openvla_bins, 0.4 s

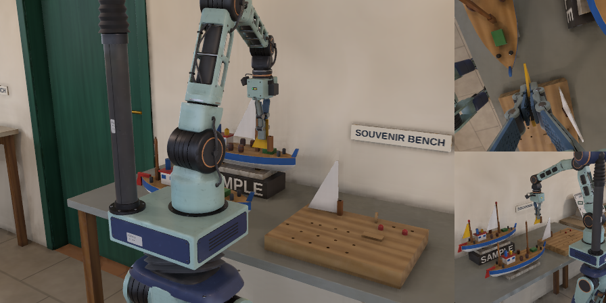R 117 -60 1519, 3 97 26, 57 -23 79, 3. Base. Camera 609, -1 -96 -26

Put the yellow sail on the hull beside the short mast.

58 108 157 128 128 128 0 128 128 128
